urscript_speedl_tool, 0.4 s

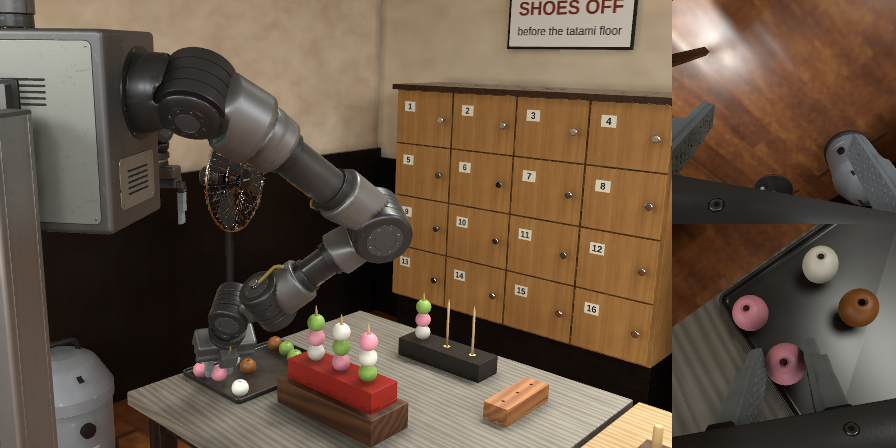R -226 618 1385, -22 80 56, 93 0 36, 31. L -410 381 1693, 0 100 0, -99 0 15, 110. Camera 658, 0 23 97, 100 -1 0

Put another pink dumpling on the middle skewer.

speedl(in_tool([0.114, 0.098, -0.113, -0.12, 0.00, 0.16]), a=5) # right
rq_move(207) # right
speedl(in_tool([0.000, 0.000, 0.000, 0.00, 0.00, 0.00]), a=5) # left
rq_move(0) # left
